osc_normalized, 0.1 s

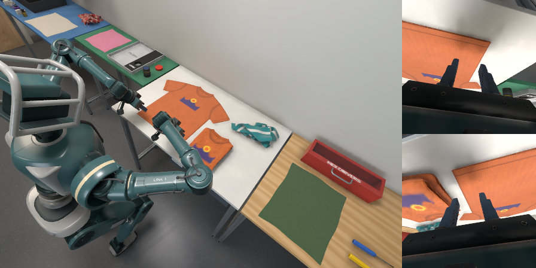R 459 -173 876, 49 0 -87, 0 100 0, 42. L 450 96 871, 48 0 -88, 0 100 0, 42. Base. Camera 6 -595 1690, 51 33 -80, 64 -77 9

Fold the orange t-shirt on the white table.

[-0.011, 0.013, -0.035, -0.003, -0.010, -0.013, 0.24, -0.010, 0.006, -0.041, 0.000, 0.000, 0.000, 0.24, 0.000, 0.000, 0.000]
